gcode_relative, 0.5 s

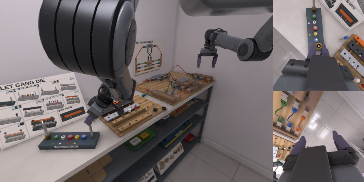R 590 -188 256, 0 0 -100, 0 -100 0, 94. L 75 496 132, 10 61 -79, 99 -16 0, 20. Base. Camera -407 239 490, 91 8 -40, 8 -100 -2

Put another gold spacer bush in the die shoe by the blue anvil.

T2 G91 G1 X0.0 Y0.4 Z-9.0 A0.0 B0.0 C0.0 S0.5
